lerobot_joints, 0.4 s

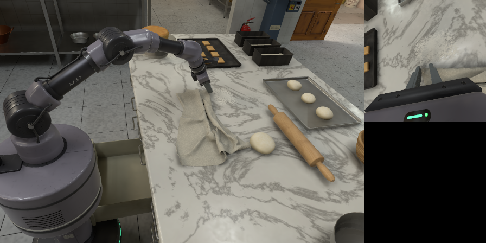R joints 70 55 55 -11 43 13, 285 -710 908, 19 -51 -84, -97 2 -23, 26. Torso joints 28. Camera -628 -283 1533, 72 -24 -65, -25 -97 9
{"j1.pos": 70.2, "j2.pos": 54.6, "j3.pos": 55.1, "j4.pos": -11.1, "j5.pos": 43.2, "j6.pos": 13.3, "grip.pos": 23, "t1.pos": 27.8}

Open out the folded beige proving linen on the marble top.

{"j1.pos": 70.1, "j2.pos": 54.5, "j3.pos": 52.3, "j4.pos": -12.1, "j5.pos": 46.7, "j6.pos": 12.4, "grip.pos": 26, "t1.pos": 27.8}
